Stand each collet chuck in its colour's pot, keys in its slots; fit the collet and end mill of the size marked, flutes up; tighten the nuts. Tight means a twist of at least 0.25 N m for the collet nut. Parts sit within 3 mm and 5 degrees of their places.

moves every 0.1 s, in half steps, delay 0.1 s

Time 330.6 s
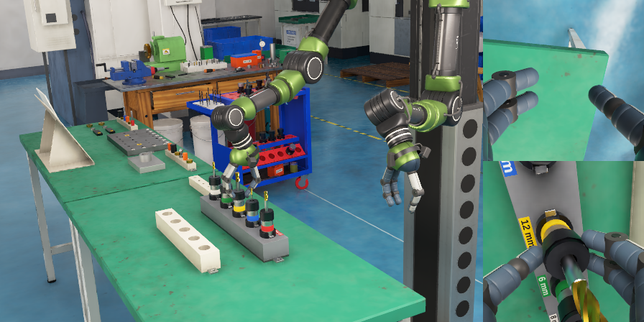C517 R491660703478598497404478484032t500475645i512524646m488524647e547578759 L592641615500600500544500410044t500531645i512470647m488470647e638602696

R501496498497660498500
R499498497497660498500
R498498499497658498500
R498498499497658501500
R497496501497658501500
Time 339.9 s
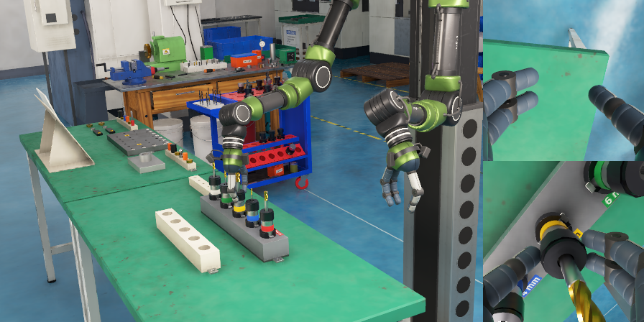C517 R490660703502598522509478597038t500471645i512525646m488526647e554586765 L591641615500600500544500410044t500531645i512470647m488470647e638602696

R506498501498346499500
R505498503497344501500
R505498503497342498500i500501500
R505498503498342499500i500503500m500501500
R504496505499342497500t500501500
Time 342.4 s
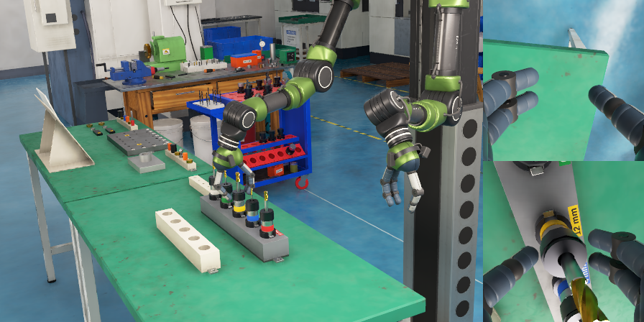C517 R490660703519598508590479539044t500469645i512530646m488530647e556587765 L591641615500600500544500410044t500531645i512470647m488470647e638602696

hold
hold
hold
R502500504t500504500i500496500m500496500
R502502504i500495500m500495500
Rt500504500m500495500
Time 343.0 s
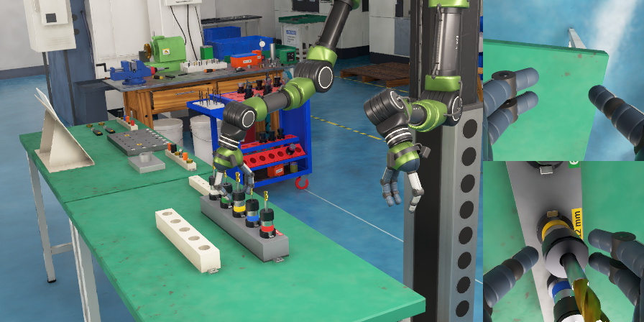C517 R490660703519598509588479542041t500471645i512528646m488528647e556587765 L591641615500600500544500410044t500531645i512470647m488470647e638602696

Rt500504500i500495500m500495500
Rt500504500i500495500m500499500
R501500503500508500500t500499500
R502500504500548500500t500503499i500499499m500497499
R501500506501594498500t500508498i500495499m500492498
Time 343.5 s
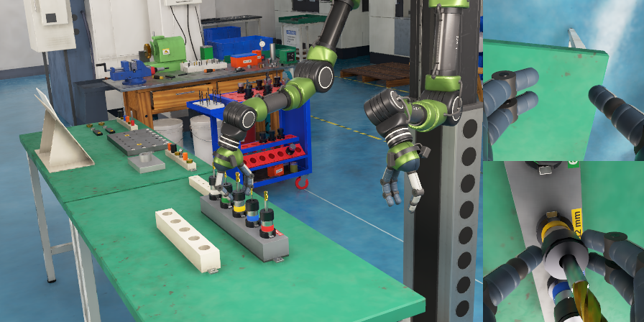C517 R490661703519598507591479536035t500473645i512523647m488525647e556587765 L591641615500600500544500410044t500531645i512470647m488470647e638602696

R501498506500630500500t500513496i500492498m500489497
R502498508500648500500t500514496i500492498
R502498508502656501500i500492497m500490497
R503498507502658501500
R505498508502658501500
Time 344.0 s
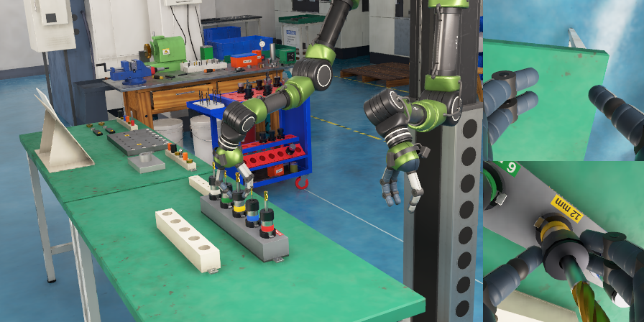C517 R490661704518598487581478446032t500474645i512523646m488524647e554584761 L591641615500600500544500410044t500531645i512470647m488470647e638602696

R505498508502658501500
R506498506503658499500
R504498505501658498500
R504496505501658498500
R505496503501658498500
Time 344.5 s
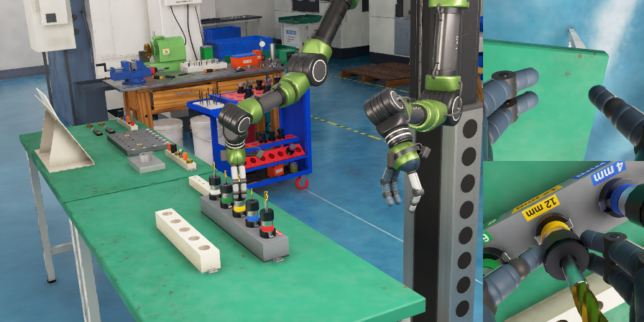C517 R491661703497598478489478403032t500475645i512523646m488524647e550579757 L591641615500600500544500410044t500531645i512470647m488470647e638602696

R505496503501658498500
R505496503499656497500
R504496500499656497500
R504498500499658497500
R503498499499658497500
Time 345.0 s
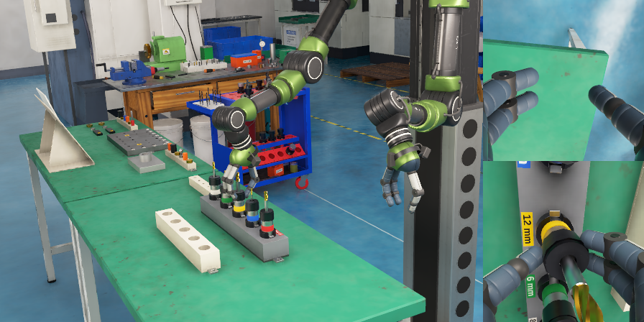C517 R491661703479598493409478463032t500475645i512523646m488524647e547578758 L591641615500600500544500410044t500531645i512470647m488470647e638602696

R503498499497660498500
R501498498497658498500
R501498498496660500500
R498498499497658501500
R498498499497660501500
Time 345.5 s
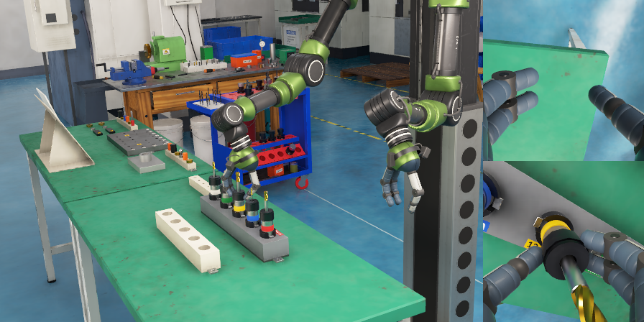C517 R490661703484598515426478563032t500475645i512523646m488524647e549582762 L591641615500600500544500410044t500531645i512470647m488470647e638602696

R497498501497660501500
R497498501496660502500
R496498502496658502500
R496498502496650502500
R499498502496610502500
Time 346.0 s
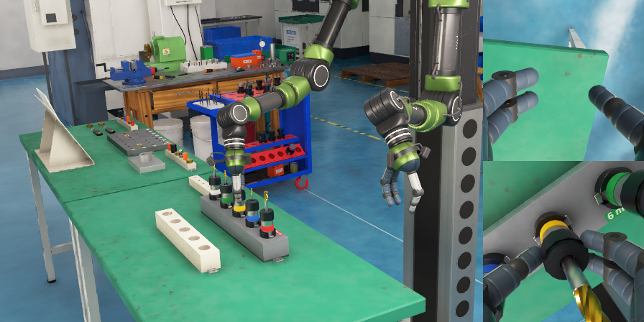C517 R490661703506598521521478595032t500474645i512523646m488524647e554586765 L591641615500600500544500410044t500531645i512470647m488470647e638602696

R499498502
hold
hold
hold
hold
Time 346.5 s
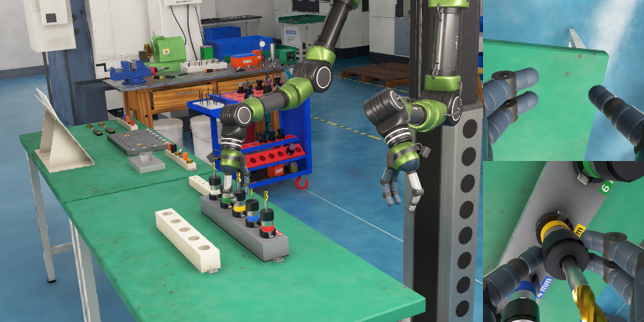C517 R490661703510598518546479586032t500475645i512523646m488524647e555587766 L591641615500600500544500410044t500531645i512470647m488470647e638602696

R502496501t500509498i500493499m500492498
R503494502502492501500t500503499i500498499m500497499
R503494502502452501500t500499500i500501500m500501500
R506496501500406500500t500498500i500502500m500502500
R506496501499368502500t500498500i500504500m500504500
R506498501497352501500t500498500m500504500
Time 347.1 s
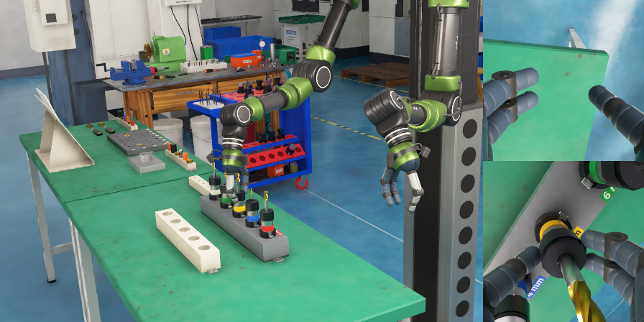C517 R490660703504598521519478596037t500471645i512524646m488525647e554586765 L591641615500600500544500410044t500531645i512470647m488470647e638602696

R506498501497344501500
R503496502498344499500
R505498503498342499500
R505498503499342497500i500502500m500502500
R505498503499342497500
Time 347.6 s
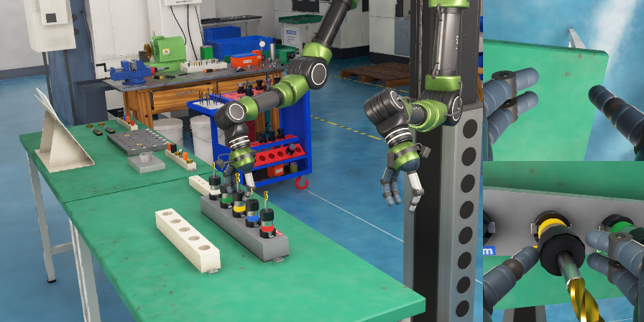C517 R490661703483597514425478563041t500469645i512527646m488529647e550582762 L591641615500600500544500410044t500531645i512470647m488470647e638602696

R506496506499344497500m500501500
R505496508499344497500i500501500
R503496507501344498500
R503498507501342498500i500501500
R503498507503342499500
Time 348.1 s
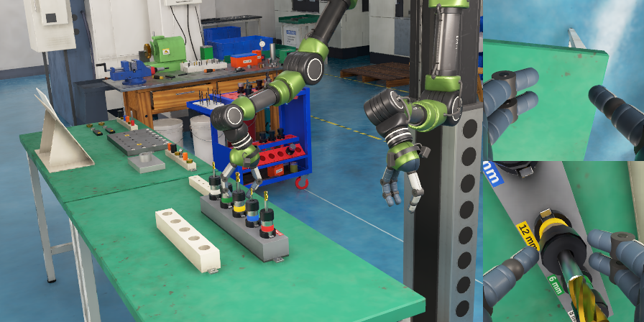C517 R490660704479597491410478463043t500469645i512529646m488530647e547578758 L591641615500600500544500410044t500531645i512470647m488470647e638602696

R501498506503342499500
R499496506503344499500
R499498506503344499500t500499500
R499498506503342499500
R500498504502342501500
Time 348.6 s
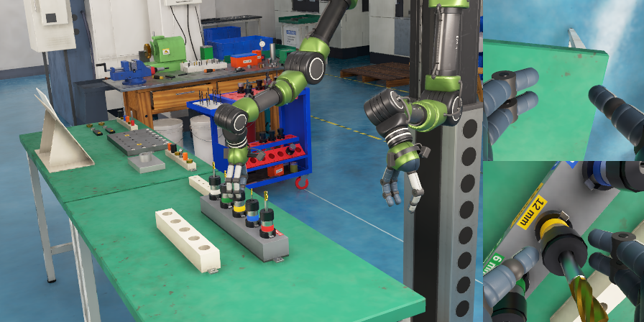C517 R490660703498598478490478403044t500469645i512530646m488530647e549579758 L591641615500600500544500410044t500531645i512470647m488470647e638602696

R498498503502342501500
R498498503501342503500
R499498502501342503500
R497498501501344503500
R498498499501344503500
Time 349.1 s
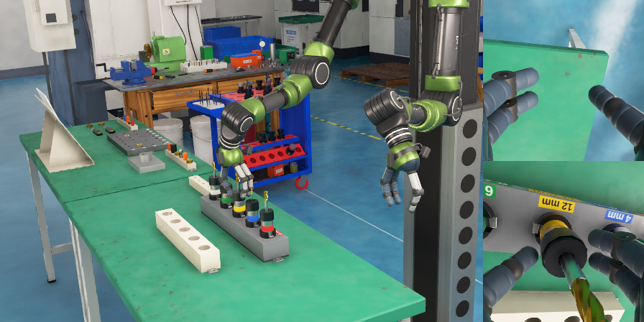C517 R490660703519597488582478447044t500469645i512530646m488530647e554584761 L591641615500600500544500410044t500531645i512470647m488470647e638602696

R498498499500344504500
R498498499500350504500
R497498501498392503500
R497498501498438503500
hold
